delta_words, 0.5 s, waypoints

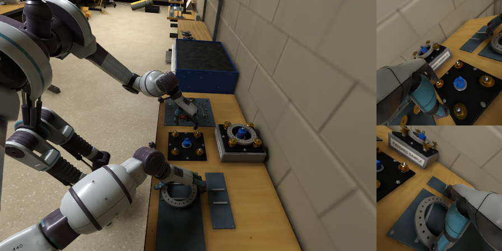R 24 723 405, -1 100 1, 100 1 4, 119, tips 21 -37 137, 29 152 137, 6 153 138. L 46 663 745, 0 100 -1, -97 1 23, 54, tips 21 -6 153, 22 -107 155, 8 -54 93. Base. Camera 1554, 6 66 75, 100 -8 0

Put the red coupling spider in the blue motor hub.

R down 6 tipaway 0t500500499i500501500m500500500 L close 26t503482481i504521481m500501500 B500500500
